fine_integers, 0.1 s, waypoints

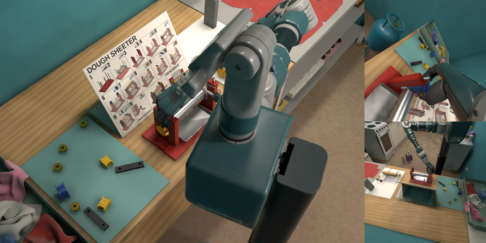R 351 -277 150, 35 -7 -94, 27 96 3, 23, tips 16 27 124, 24 64 125, 6 65 125, -10 43 56, -22 42 51. Base. Camera -39 460 1220, 25 -55 -80, -91 -41 0
35100,-27685,15006,3812,27558,-287,2253,1579,2691,12423,2428,6426,12520,599,6463,12540,-993,4291,5553,-2182,4171,5063,0,0,0

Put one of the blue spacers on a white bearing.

35076,-27651,14310,3889,27510,-385,832,1641,4282,11999,2299,5510,12231,614,5667,12201,-1005,4314,5520,-2073,3994,5202,-27,-56,-3
